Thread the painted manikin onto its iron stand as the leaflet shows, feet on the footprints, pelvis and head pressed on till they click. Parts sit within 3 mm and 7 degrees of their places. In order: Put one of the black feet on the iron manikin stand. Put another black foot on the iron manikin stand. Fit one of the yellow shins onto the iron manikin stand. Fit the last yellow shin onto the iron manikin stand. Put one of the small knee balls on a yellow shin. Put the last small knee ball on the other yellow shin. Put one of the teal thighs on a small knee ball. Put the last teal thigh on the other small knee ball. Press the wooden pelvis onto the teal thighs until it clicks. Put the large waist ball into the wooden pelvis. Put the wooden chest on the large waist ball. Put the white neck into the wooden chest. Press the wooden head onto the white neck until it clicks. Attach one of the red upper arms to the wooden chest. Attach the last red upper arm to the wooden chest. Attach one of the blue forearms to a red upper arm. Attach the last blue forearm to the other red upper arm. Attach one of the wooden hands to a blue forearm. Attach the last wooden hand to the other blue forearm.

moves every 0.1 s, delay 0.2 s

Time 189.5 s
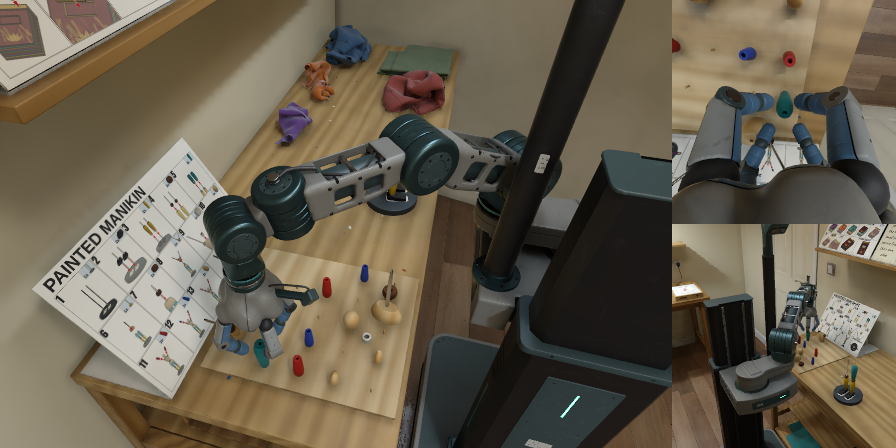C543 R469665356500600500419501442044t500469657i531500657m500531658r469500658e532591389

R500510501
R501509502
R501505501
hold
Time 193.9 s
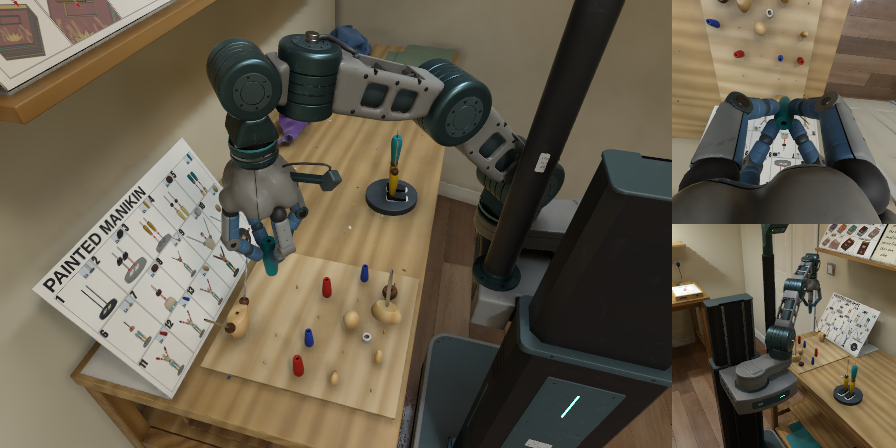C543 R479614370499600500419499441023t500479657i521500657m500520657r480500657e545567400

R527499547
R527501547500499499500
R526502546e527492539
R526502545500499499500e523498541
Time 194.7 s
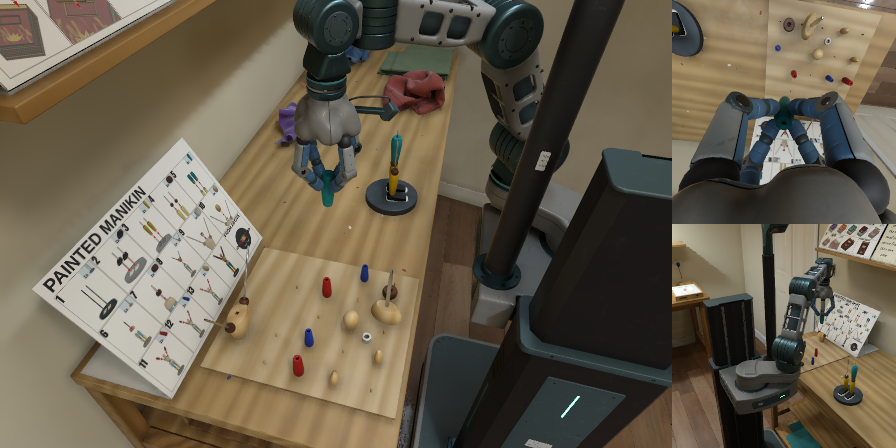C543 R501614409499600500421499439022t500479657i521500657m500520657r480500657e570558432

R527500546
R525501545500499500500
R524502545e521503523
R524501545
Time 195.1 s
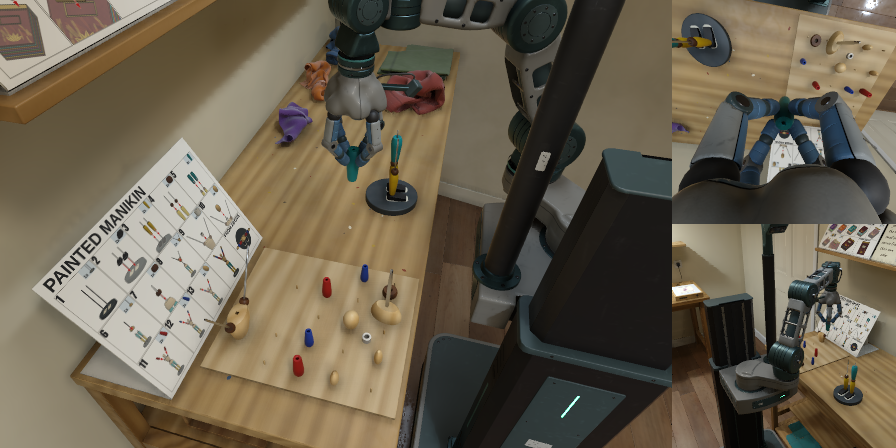C543 R511614426500600500422500438022t500479657i521500657m500520657r480500657e580557441

R525499545500499499500
R527498545
R528501546500499499500
R525503545
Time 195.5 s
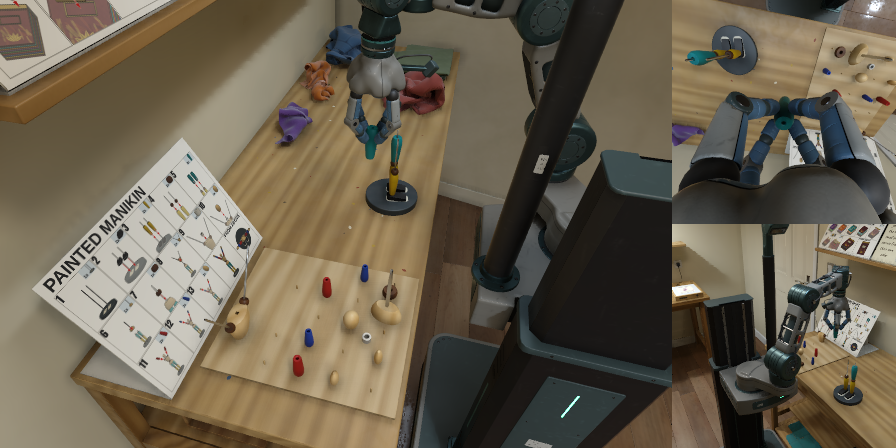C543 R521613445500600500423500436022t500479657i521500657m500520657r480500657e590558450

R523502543500499500500
R521501537501499500500
R518502531
R513507523
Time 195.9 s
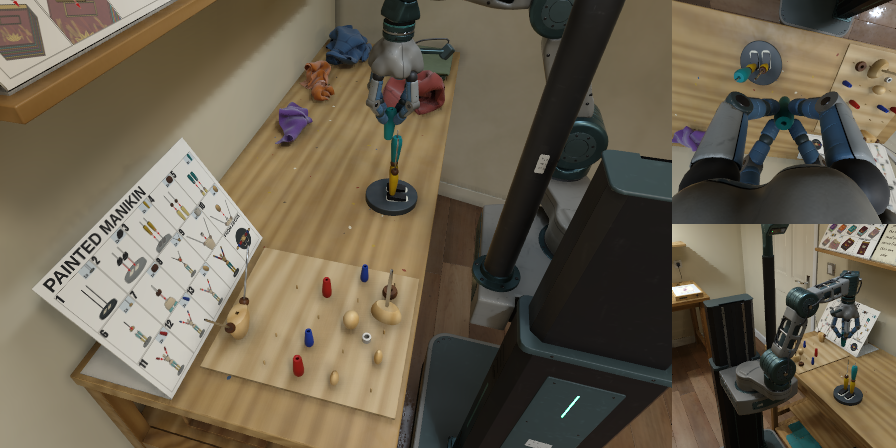C543 R532614464500600500424500435022t500479657i521500657m500520657r480500657e599558457

R508513516
R505515509
R503513503e504512502
R501507500
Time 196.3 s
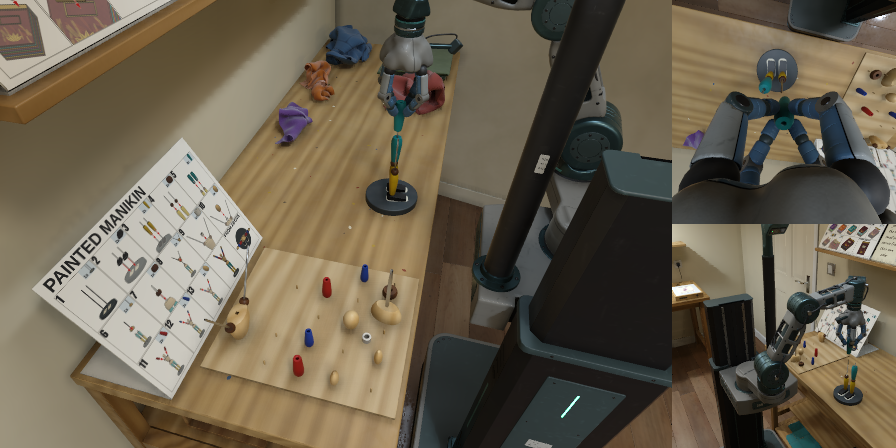C543 R537617475500600501424500435022t500479657i521500657m500520657r480500657e602561461

hold
hold
R500502499
R500504499
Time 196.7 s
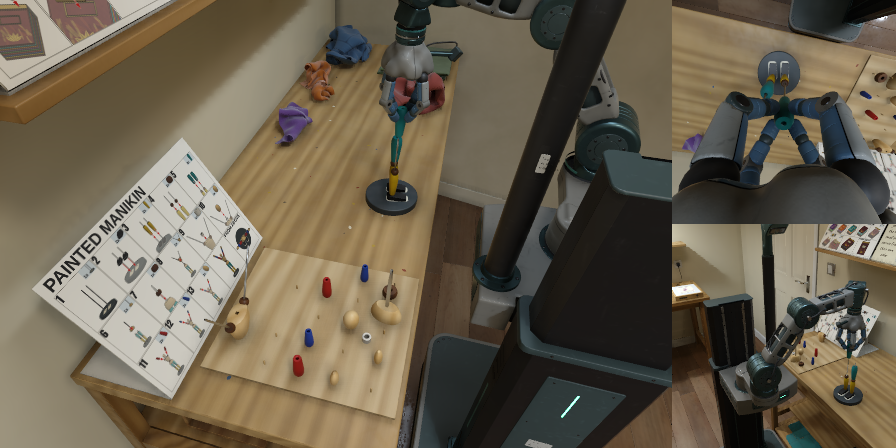C543 R538620476500600501424501435022t500479657i521500657m500520657r480500657e603565462

R500504499500499499500
R500504499
R499504499t500507497i488500494m500488495r512500494
R500504499
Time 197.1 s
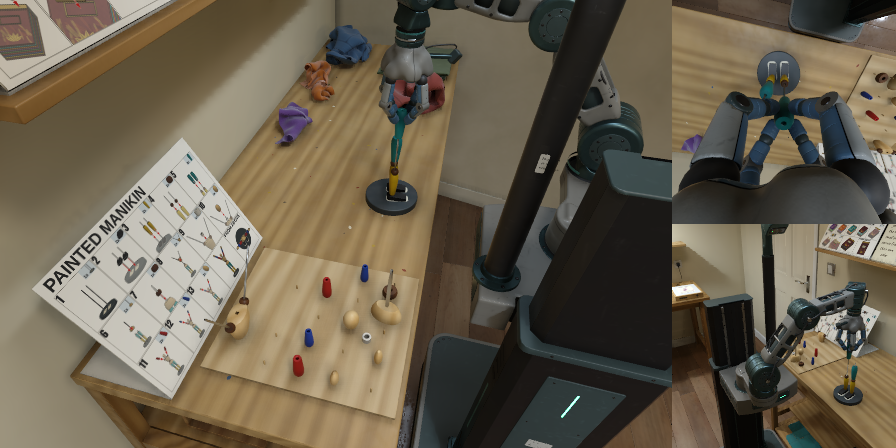C543 R538622475501600501424501435022t500479657i521500657m500520657r480500657e603566462

R500505499
R500505500
R500506500
R500507499
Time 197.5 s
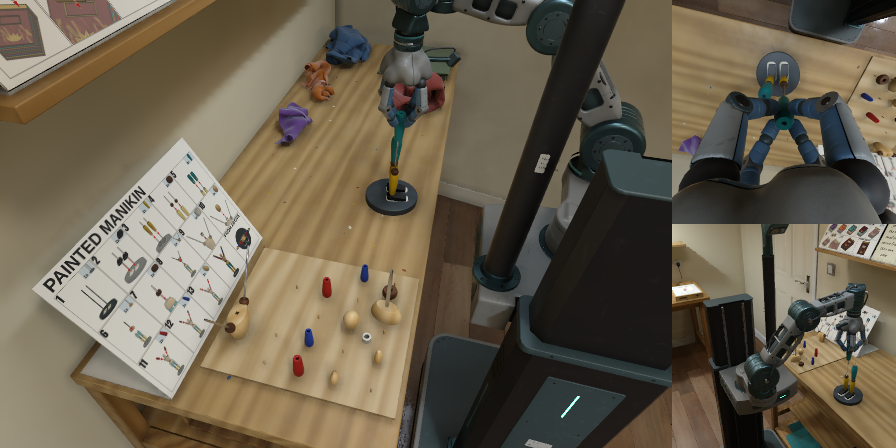C543 R538624475501600501425501434022t500479657i521500657m500520658r480500657e602568462

R500506500
R500505500
hold
R500501500
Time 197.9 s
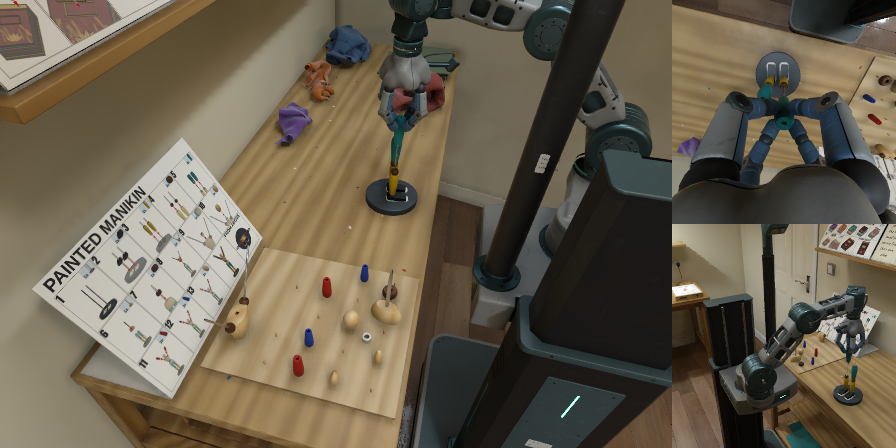C543 R538626475501600501425501434022t500479657i521500657m500520658r480500657e602571463

hold
hold
R500503499
R500506499
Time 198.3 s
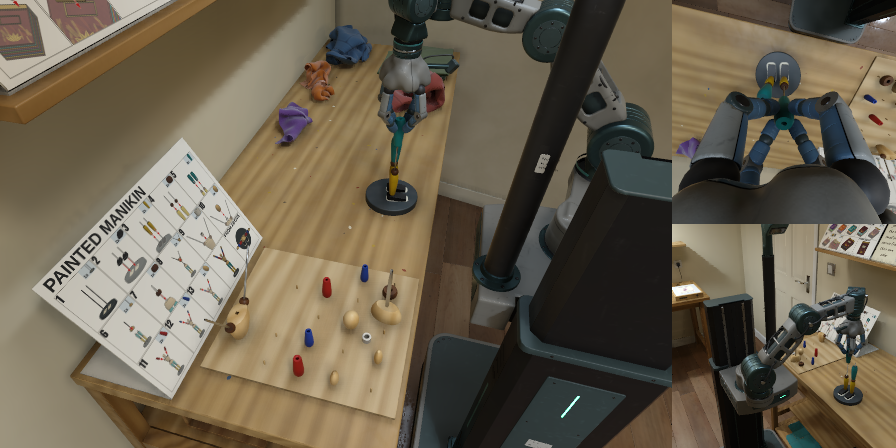C543 R538627475501600501425501434022t500479657i521500657m500520658r480500657e602571463

R501512499
R501517500
R500522499
R500525499499500501500
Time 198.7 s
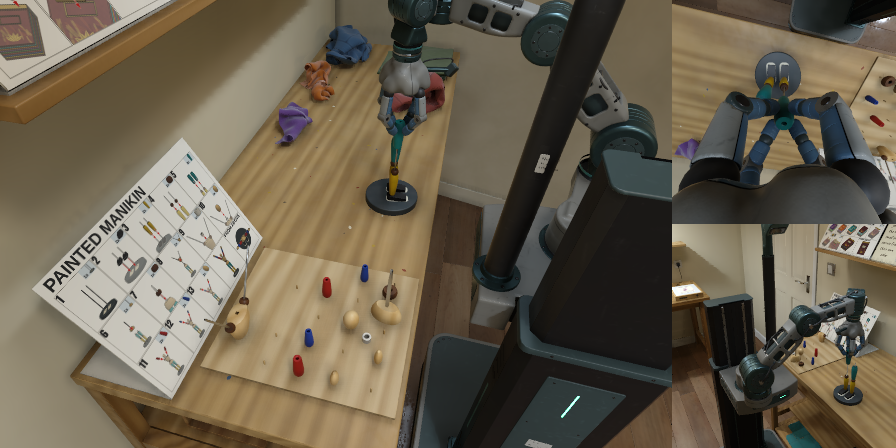C543 R538630475501600501425501434022t500479657i521500657m500520658r480500657e602574463

R501523499
R501519499
R501514499
R500510499
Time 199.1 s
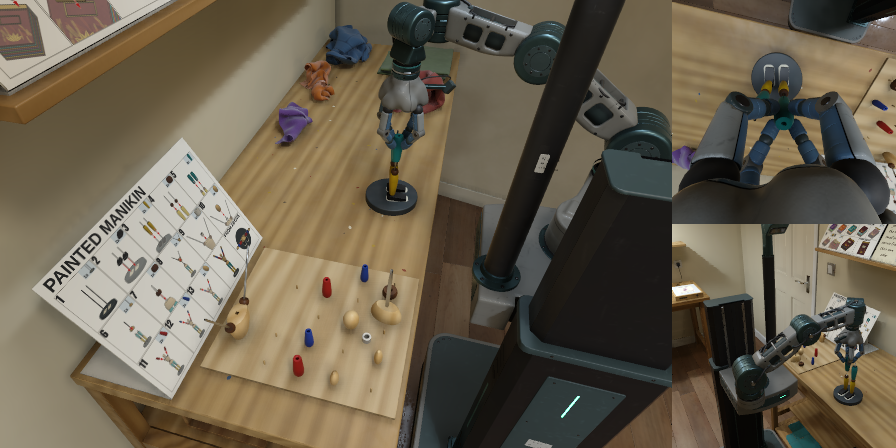C543 R538639475500600500424500434022t500479657i521500657m500520658r480500657e601583463

hold
hold
hold
Rt500503499i494500498m500494498r507500497
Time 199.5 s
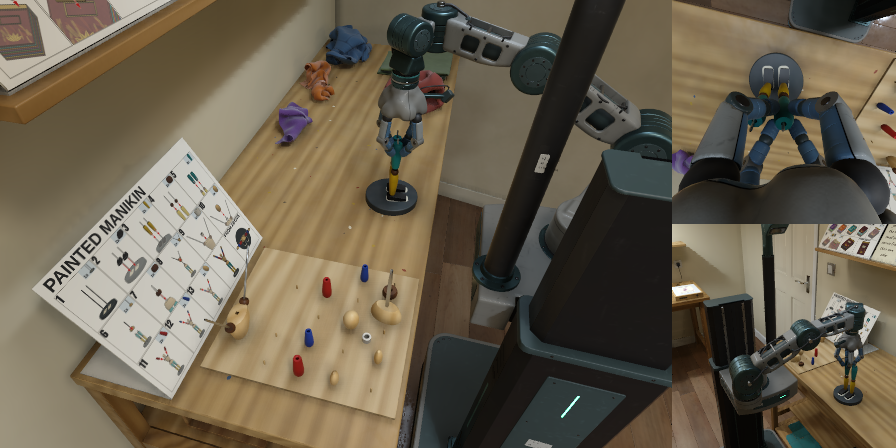C543 R538644475500600500424500434022t500479657i521500657m500520658r480500657e601587463

Rt500501500i501500500m500499500r501500500
Rt500498500i502500500m500502500r498500500
Rt500496500i504500500m500504500r496500500
R501500500t500494500i506500500m500508500r493500500
Rt500493500m500507499r493500499
Rt500496500m500504499r496500500
R500500500t500499500
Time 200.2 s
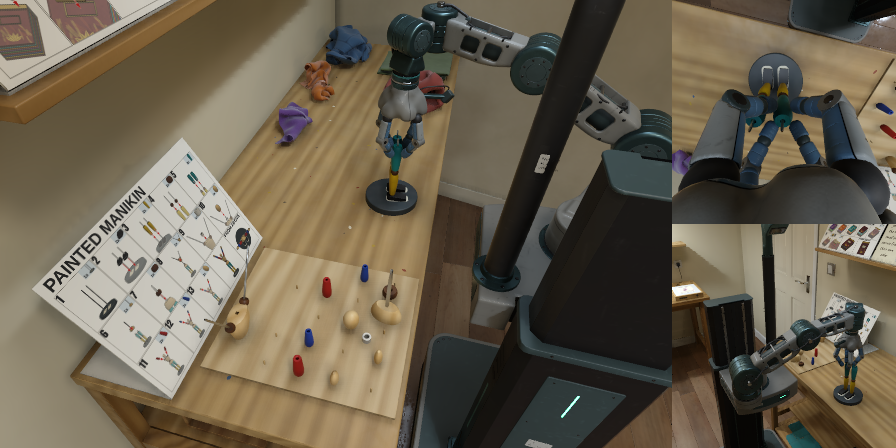C543 R538644475500600500425500434033t500474657i526500657m500526658r474500658e601587463

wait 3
R500496500
R500491500
R500484500
R500477500
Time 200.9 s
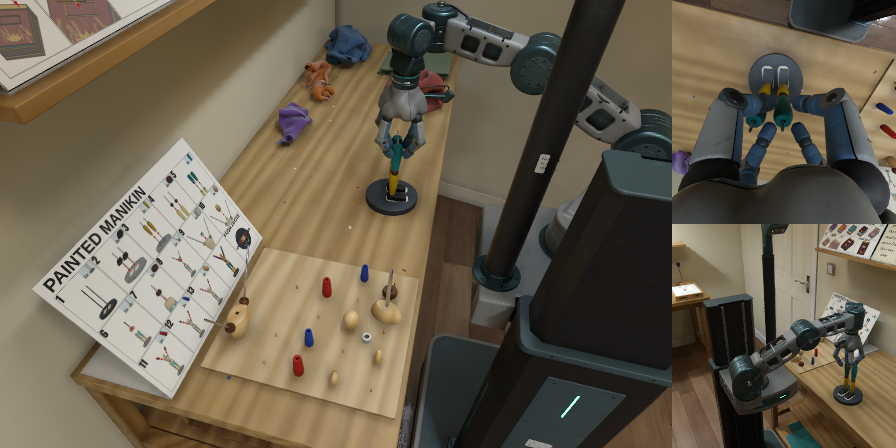C543 R538643475500600500425500434038t500472657i528500657m500528657r471500657e601587463

R500469500
R500465498
R499466490
R498471480
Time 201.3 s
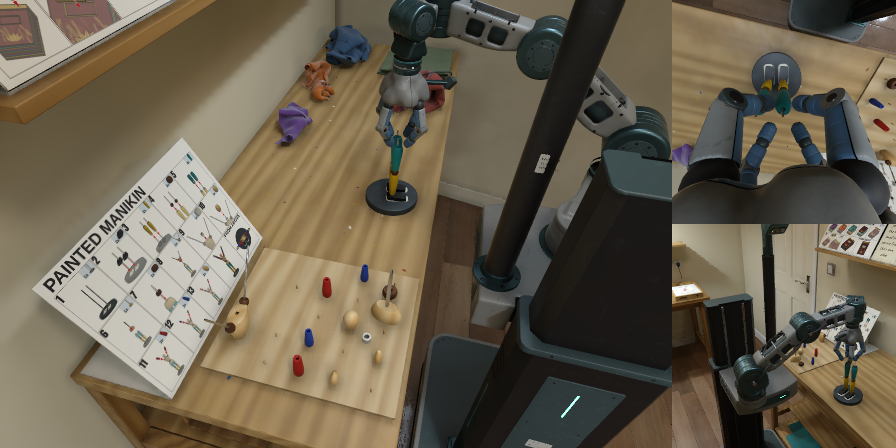C543 R538634475500600500425500434038t500472657i528500657m500528657r471500657e602578463

R496481471500497500500
R495492464500495500500i499500500m500499500r501500500
R494500456500493500500i500500501m500500501
R494503451500493500500
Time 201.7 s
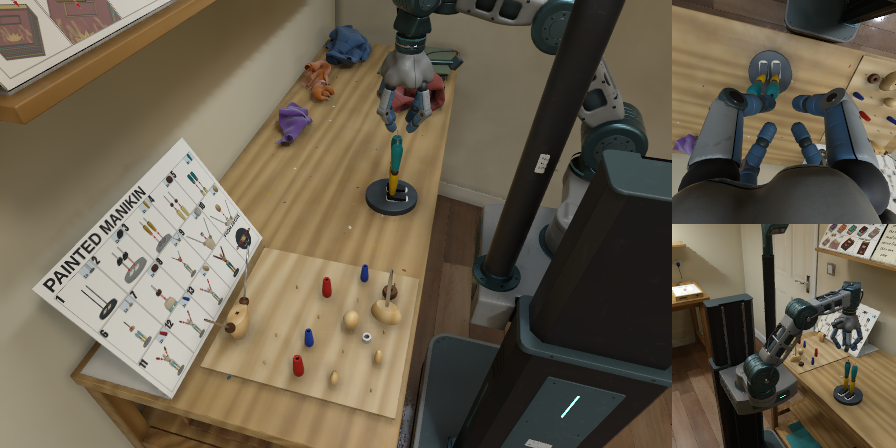C543 R537622467500600500426500433038t500472657i528500657m500528657r471500657e603566459

R495503449500494500500
R494502449500494500500t500501500i498500499m500498499r501500500
R493503449500494500500i499500499m500499499
R492504449499494500500
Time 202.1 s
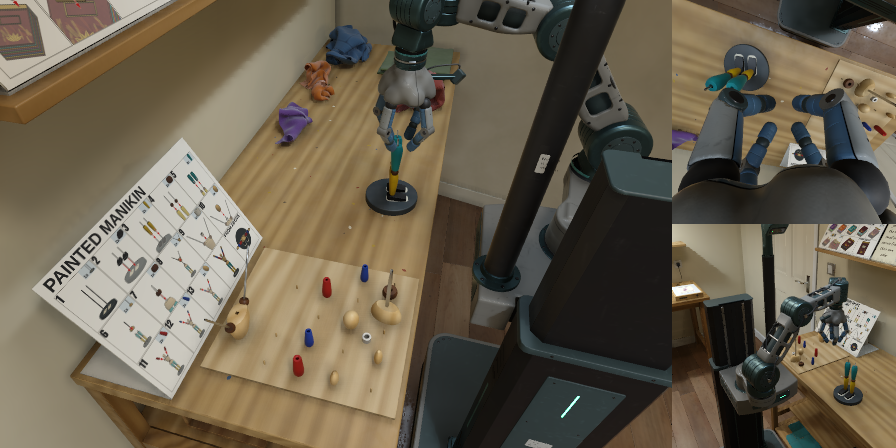C543 R535622448500600501432500427038t500472657i528500658m500528658r472500657e601567451

R494504449499494500500
R496504449500493500500i499500500m500499500r501500500
R496504449500494500500i500500501m500500501r500500501
R496503448499494500500r499500500
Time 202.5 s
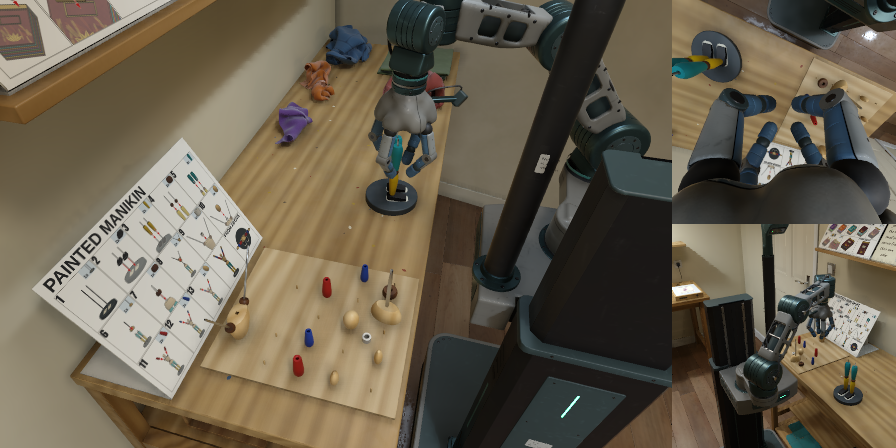C543 R532624423500600501440500420036t500473657i527500657m500527657r473500657e595568441

R494502449499494500500r499500500
R493503450500493500500i499500499m500499499r502500499
R491507453500493500500t500501500i499500500m500499500r501500500
R491513458500493501500
